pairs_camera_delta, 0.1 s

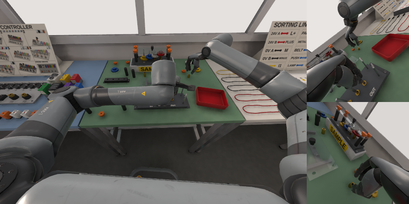R 242 -206 663, 0 63 77, -43 -70 57, 21, tips 17 28 123, 25 66 125, 6 65 124, -13 40 67. L 102 -41 513, 10 61 78, -34 76 -55, 0, tips 17 -44 123, 24 -56 125, 6 -50 124, -13 -42 59. Base. Camera 1250, 0 -62 -78

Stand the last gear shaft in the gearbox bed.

R: position x=+0 y=+0 z=+0 grip=+1 thumb thumb_x=+0 thumb_y=+0 thumb_z=+0 index index_x=+0 index_y=+0 index_z=+0 middle middle_x=+0 middle_y=+0 middle_z=+0 ring ring_x=+0 ring_y=+0 ring_z=+0 | L: position x=+0 y=+1 z=+1 thumb thumb_x=+1 thumb_y=-5 thumb_z=-1 index index_x=+0 index_y=+4 index_z=-2 middle middle_x=+0 middle_y=+1 middle_z=+0 ring ring_x=+0 ring_y=+0 ring_z=+0 | base forward=+0 left=+0 turn_left=+0.0
